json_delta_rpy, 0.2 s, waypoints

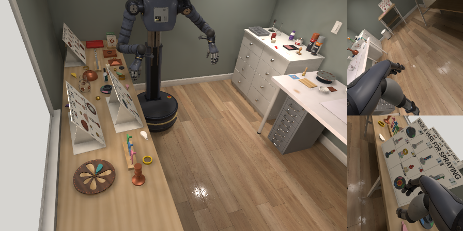R 473 -274 917, 0 0 -100, 77 -64 0, 40, tips 15 19 124, 24 74 125, 6 74 125, -10 40 66, -21 39 59. L 386 381 973, 0 0 -100, -100 0 0, 96, tips 15 12 123, 21 -106 124, 4 -106 125, -13 -107 122, -28 -104 102. Base. Camera 2028 -529 1890, -71 27 -65, 29 95 7

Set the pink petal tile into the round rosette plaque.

{"right": {"position": {"x": 1.1, "y": 0.1, "z": -0.6}, "rotation": {"roll": 0.0, "pitch": 0.1, "yaw": 0.0}, "thumb": {"thumb_x": -0.1, "thumb_y": -0.2, "thumb_z": 0.0}, "index": {"index_x": 0.0, "index_y": 0.4, "index_z": 0.0}, "middle": {"middle_x": 0.0, "middle_y": 0.4, "middle_z": -0.1}, "ring": {"ring_x": -0.1, "ring_y": 0.2, "ring_z": -0.6}, "little": {"little_x": 0.2, "little_y": -0.1, "little_z": 0.0}}, "left": {"position": {"x": 1.0, "y": -0.1, "z": -0.4}, "rotation": {"roll": 0.0, "pitch": 0.1, "yaw": 0.0}}, "base": {"forward": -29.0, "left": 0.0, "turn_left": 0.0}}
